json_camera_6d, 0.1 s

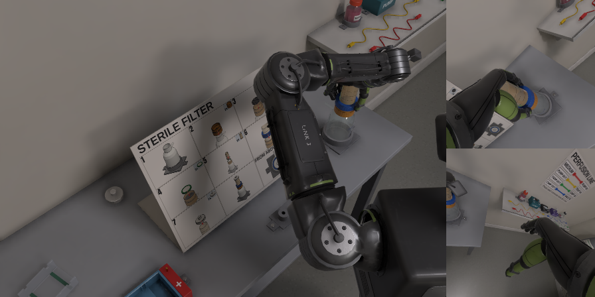R 628 -234 1085, 0 65 76, -29 -73 62, 96, tips 15 -12 123, 21 106 124, 4 106 125, -13 107 122, -28 104 102. L 334 -133 1211, 0 64 77, 54 65 -54, 52, tips 16 -12 124, 21 -79 125, 4 -80 125, -12 -73 121, -28 -88 110. Base. Camera 1792, 0 -65 -76
{"right": {"position": [0.628, -0.234, 1.085], "rotation": [-0.956, 0.221, -0.191, -0.292, -0.729, 0.619], "gripper": 0.096, "thumb": [0.015, -0.012, 0.123], "index": [0.021, 0.106, 0.124], "middle": [0.004, 0.106, 0.125], "ring": [-0.013, 0.107, 0.122], "little": [-0.028, 0.104, 0.102]}, "left": {"position": [0.334, -0.133, 1.211], "rotation": [0.844, -0.413, 0.341, 0.536, 0.646, -0.543], "gripper": 0.052, "thumb": [0.016, -0.012, 0.124], "index": [0.021, -0.079, 0.125], "middle": [0.004, -0.080, 0.125], "ring": [-0.012, -0.073, 0.121], "little": [-0.028, -0.088, 0.110]}, "base": [0.000, 0.000, 0.000]}

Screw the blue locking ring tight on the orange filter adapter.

{"right": {"position": [0.628, -0.234, 1.085], "rotation": [-0.956, 0.222, -0.189, -0.292, -0.729, 0.619], "gripper": 0.096, "thumb": [0.015, -0.012, 0.123], "index": [0.021, 0.106, 0.124], "middle": [0.004, 0.106, 0.125], "ring": [-0.013, 0.107, 0.122], "little": [-0.028, 0.104, 0.102]}, "left": {"position": [0.334, -0.131, 1.210], "rotation": [0.993, -0.095, 0.073, 0.120, 0.760, -0.638], "gripper": 0.037, "thumb": [0.017, -0.043, 0.117], "index": [0.020, -0.060, 0.122], "middle": [0.005, -0.067, 0.123], "ring": [-0.012, -0.073, 0.121], "little": [-0.028, -0.089, 0.110]}, "base": [0.000, 0.000, 0.000]}
